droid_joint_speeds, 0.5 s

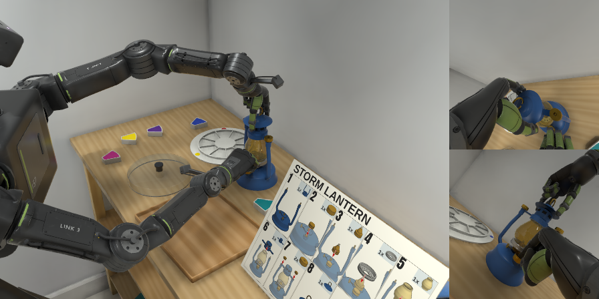R joints 56 -4 -66 57 -163 10 -149, 620 215 68, 46 52 -71, 48 53 70, 0, tips 21 44 81, 17 49 125, 6 44 74, -10 40 66, -22 38 60. L joints 104 21 -101 55 67 -94 92, 655 253 212, 0 0 -100, -50 -87 0, 79, tips 16 -2 125, 24 -97 127, 6 -95 125, -10 -40 62, -21 -40 56. Torso joints 362. Base. Camera 483 -962 870, 5 85 -53, 100 -7 -2

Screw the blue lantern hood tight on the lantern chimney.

[0.00, 0.00, 0.00, 0.00, 0.00, 0.00, 0.00, 1.00, 0.000, 0.000, 0.000, 0.000, 0.000, 0.000, 0.000, 0.000, 0.000, 0.000, 0.000, 0.000, 0.000, 0.000, 0.000, 0.00, 0.26, 0.08, 0.34, -0.03, 0.31, -0.45, 0.34, -0.001, -0.002, -0.002, 0.000, 0.000, 0.000, 0.000, 0.000, 0.000, 0.000, -0.002, -0.008, -0.001, -0.002, -0.007, 0.000, 0.000, 0.000, 0.000]
